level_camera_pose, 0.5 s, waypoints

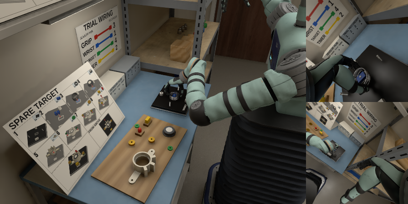R 350 278 1019, 30 94 -18, -81 34 47, 81, tips 13 -10 103, 18 89 104, 3 90 105. L 104 670 938, 0 100 0, 93 0 -37, 47, tips 12 -8 105, 20 -67 105, 6 -68 105. Base. Camera 712, 0 61 79, 100 0 0
R588570505530594482419534547081t500500500i500500500m500500500 L526667485500600500593500463047t500500500i500500500m500500500 B500500500

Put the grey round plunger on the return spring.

R588570505528594483418533547081 L524658470500600500593500463066t500509500i500489500m499489500
